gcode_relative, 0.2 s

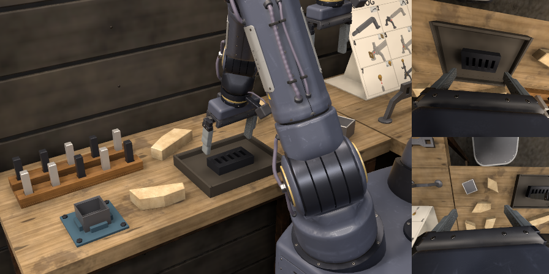R 403 -191 229, 0 0 -100, 0 100 0, 110. L 431 96 76, 25 -2 -97, 5 100 -1, 110. Base. Camera -380 748 644, 71 -52 -47, -60 -80 -3

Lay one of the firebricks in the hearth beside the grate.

T2 G91 G1 X9.0 Y1.8 Z-0.2 A-1.4 B0.8 C5.5 S110.0
